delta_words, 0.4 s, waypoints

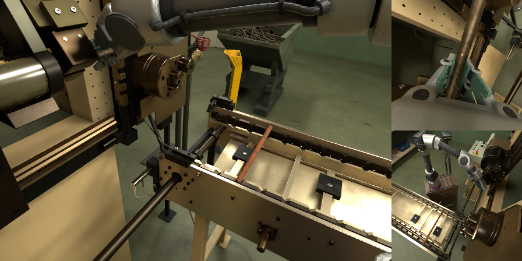R -193 176 543, -59 61 54, 54 79 -30, 17. Camera 1486, 3 55 83, 100 -6 0

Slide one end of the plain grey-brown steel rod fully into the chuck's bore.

R left 4 up 1 near 6 tipaway 0 open 24
